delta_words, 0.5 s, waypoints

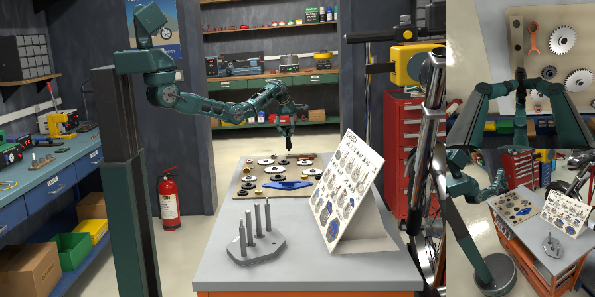R 265 503 2227, 0 100 0, -64 0 -77, 10, tips 0 -13 150, 12 7 151, -11 7 151. Base. Camera 633, -2 24 97, 100 9 0

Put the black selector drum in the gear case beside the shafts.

R right 1 up 19 near 202 cw 8 close 3t500518489i475485482m526485481
